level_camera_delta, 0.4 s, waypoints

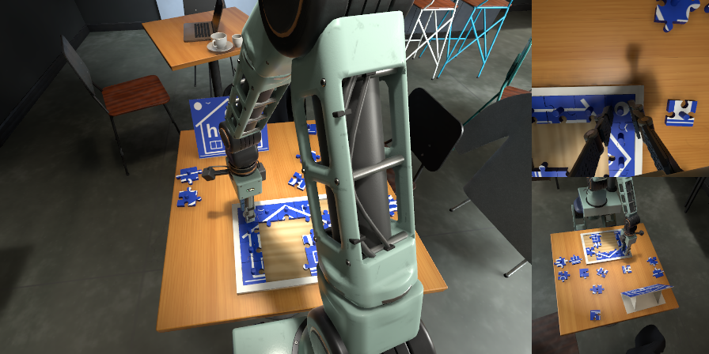R -53 621 410, 0 100 0, -37 0 93, 31. Base. Camera 663, 0 76 65, 100 0 0

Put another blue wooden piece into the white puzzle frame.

R500489501500500500499
